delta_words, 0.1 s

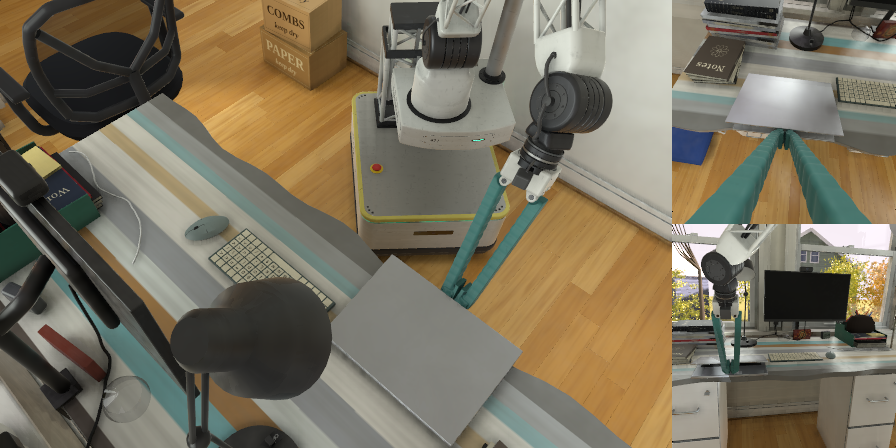R 247 919 505, -28 91 -31, -73 0 68, 0. Camera 976, 0 81 59, 100 0 0

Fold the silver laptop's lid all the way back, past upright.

R left 6 up 24 near 6 tipnear 2 tipleft 2 open 1
